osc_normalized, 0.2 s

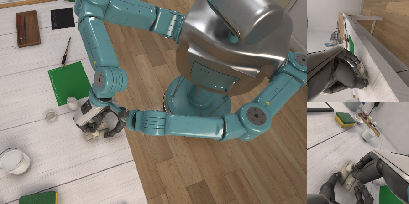R 648 -306 782, -7 7 -99, 72 -68 -10, 0, tips 15 42 123, 21 55 125, 4 54 124. L 627 -285 765, 53 -49 -69, 64 77 -6, 53, tips 15 -13 124, 21 -81 125, 4 -81 125. Camera 840 -50 1430, -49 -16 -86, -42 91 7

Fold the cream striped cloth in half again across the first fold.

[0.000, -0.002, 0.002, 0.000, 0.000, 0.000, 1.00, 0.000, 0.000, 0.000, 0.000, 0.000, 0.000, 0.000, 0.000, 0.000, 0.006, 0.000, 0.003, 0.000, 0.000, 0.000, -0.10, 0.000, 0.000, 0.000, 0.000, 0.000, 0.000, 0.000, 0.000, 0.000]
